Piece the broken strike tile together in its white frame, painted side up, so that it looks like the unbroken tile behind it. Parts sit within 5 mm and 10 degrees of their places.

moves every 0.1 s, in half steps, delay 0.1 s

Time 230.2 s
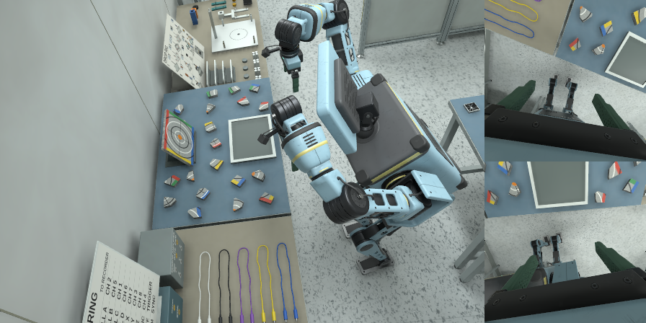C554 R511750517500600501479499598110e556722573 L503753433500600501479499598110e537735375

hold
R500496500 L500496500
R502486501e504486499 L502486501e502488501
R502474501e509470499 L502472501e506472502
R502462501e509460497 L502460501e508460502
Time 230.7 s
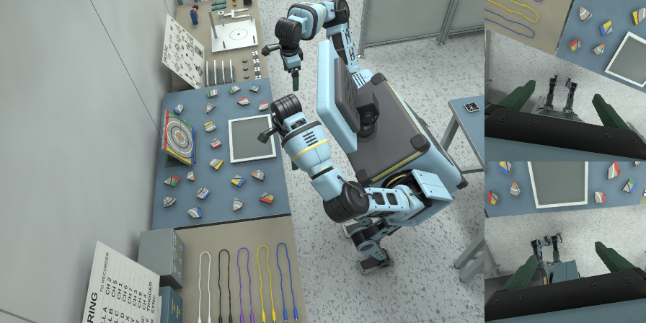C554 R511747518500600501479499598110e557719573 L503749433499600501480499598110e538732375

R502452501e507456496 L502454501e508456507
R500448500499500502500e506454494 L500448500499500502500e510454509
R500450500e506456494 L500450500e508456509
R500456500e506458495 L500456500e506458506
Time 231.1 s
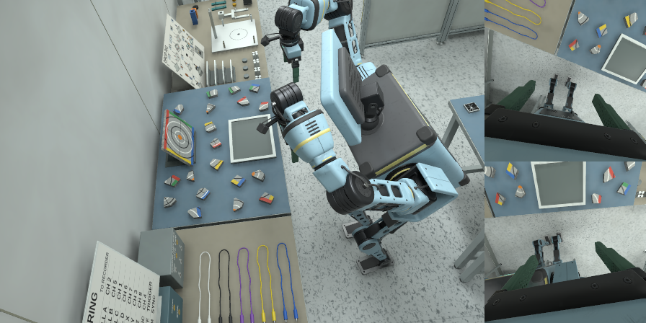C554 R511736518499600500479499598110e559709572 L503738434499600501479499598110e540722377

R500460500e503458497 L500460500e507458504
R500460500e505458497 L500460500e507458504
R500460500e505458497 L500458500e507460504
R500460500e505458497 L500460500e507460504
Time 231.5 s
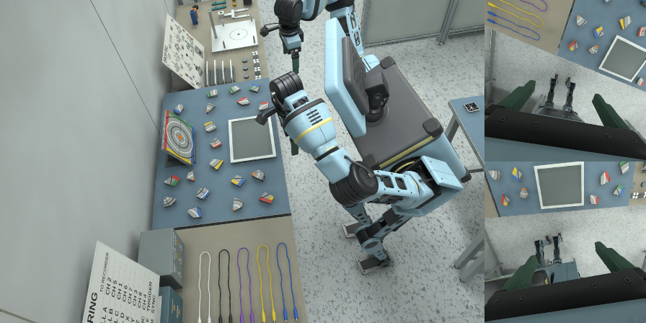C554 R511728518499600500479499598110e560702571 L503730434499600501480499598110e541715378

R500460500e505458497 L500462500e506460502
R500460500e505456497 L500460500e506460502
R500460500e505454497 L500458500e507458504
R500460500e505454497 L500458500e507458504
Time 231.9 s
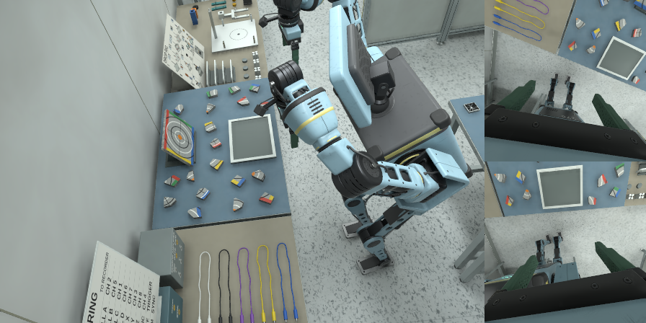C554 R511717518499600500479499598110e561690570 L503720434499600501480499598110e543704379

R498464499e502456499 L500464500e506462502
R498472499e502458501 L498476499e504466499
R496486499501500498500e499470502 L496488499501500498500e501478498
R496500499 L496500499
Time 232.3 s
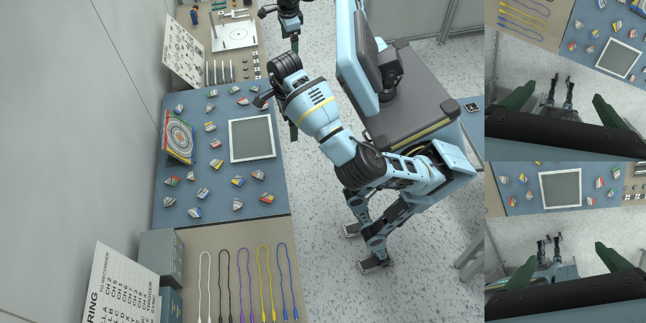C554 R511711518499600501479499598110e562681570 L503714434499600501480499598110e544697379

L496504499
hold
hold
hold
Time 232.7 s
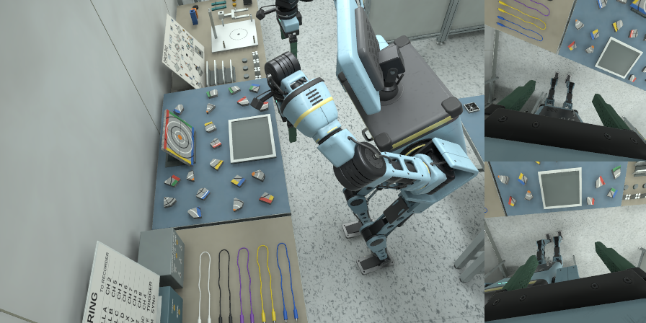C554 R511712518500600501479499598110e561681570 L503715433500600501479499598110e543697379

R500498500 L504506487
L507516471
L512528454e514512446
L517538438e529508432
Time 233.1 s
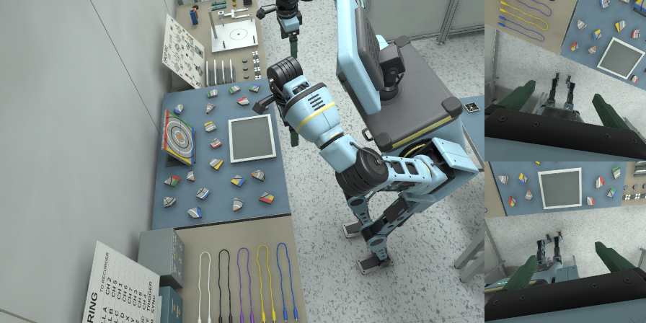C554 R511712518500600501479499598110e561681570 L504718428499600501479499598110e545699371

L523550419e539518414
L527558404e540536403
L527562397e542546404
L527562399e546550412
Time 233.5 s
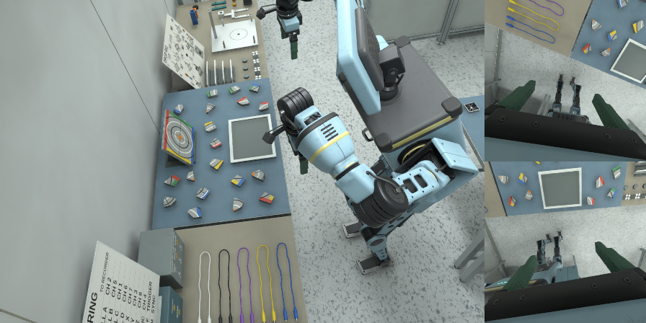C554 R511712517500600500479499598110e561681570 L509731408499600501479499598110e554706351

L527564399e552552418
L526562401
L524552415
L519542431
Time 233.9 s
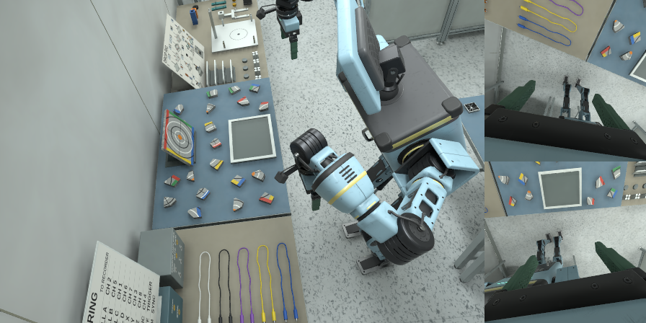C554 R511712517500600501479499598110e561681570 L515744386499600501479499598110e566718334

L513530452
L508520467
L503510484
hold
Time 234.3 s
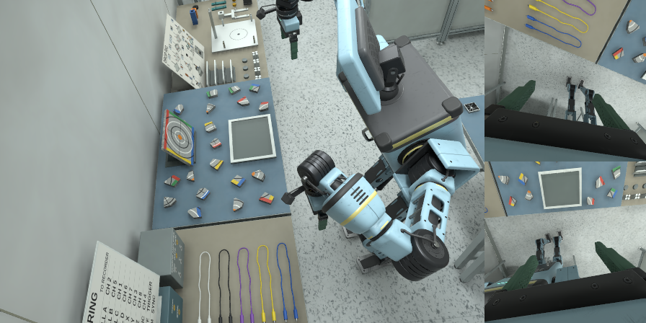C554 R511712517500600501479499598110e561681570 L517749378499600501479499598110e571722330

L500500500
hold
hold
B504503500
B512509499
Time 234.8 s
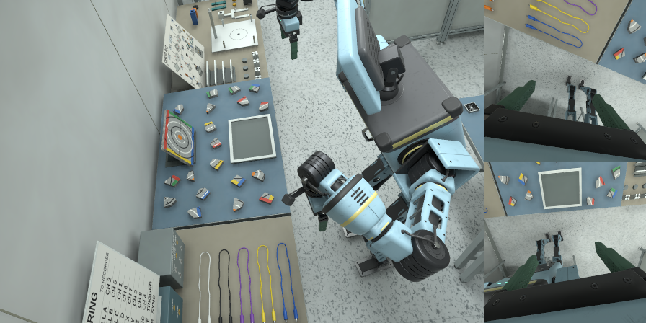C554 R511712517499600500479499598110e561681570 L517749378499600501479499598110e571722329

L497502497501500498500 B521516499
B529521499
B535526498
B540530498
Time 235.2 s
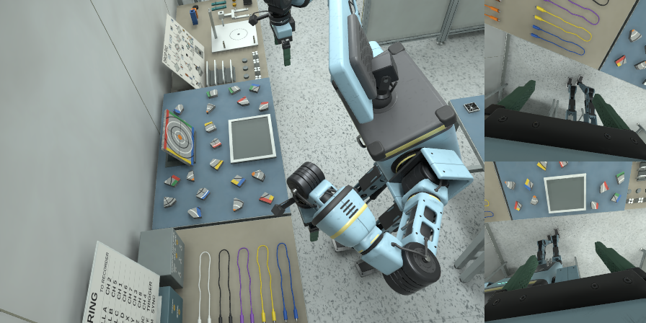C554 R501712506500600501479499598110e552681559 L506749367500600501480499598110e560722318

B543532498
B545534497
B545534497
L500500500 B544533498
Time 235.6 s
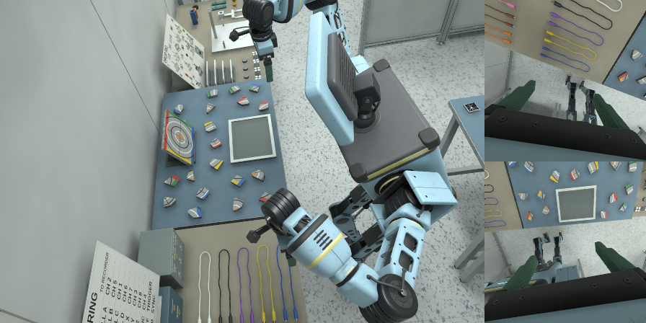C554 R485712488500600501480499598110e536681541 L489749349500600501480499598110e543722300

B541530498
B536526498
B529522498
B522517499
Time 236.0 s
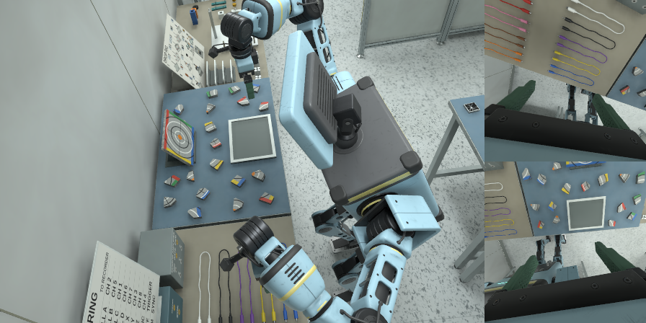C554 R471712474500600501480499598110e523681526 L475750335500600501481499598110e528722286

B514511499
B506504500
hold
hold
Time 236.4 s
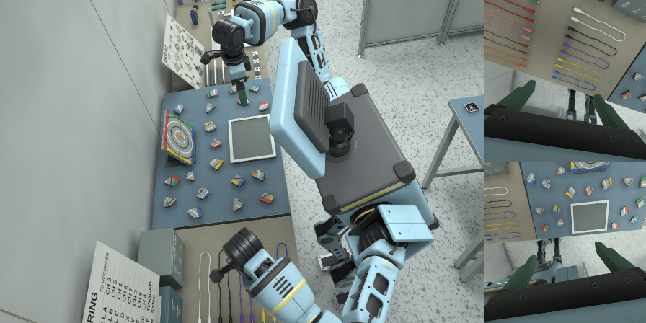C554 R468712471500600501480499598110e520681523 L472749331500600501481499598110e525722282

hold
hold
hold
hold
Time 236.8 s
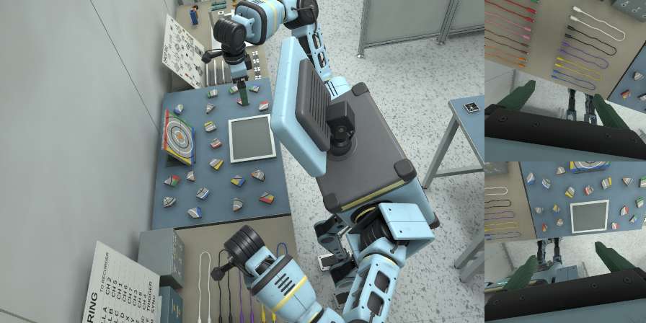C554 R468712471500600501480499598110e520681523 L472749331500600501481499598110e525722282

hold
hold
hold
hold
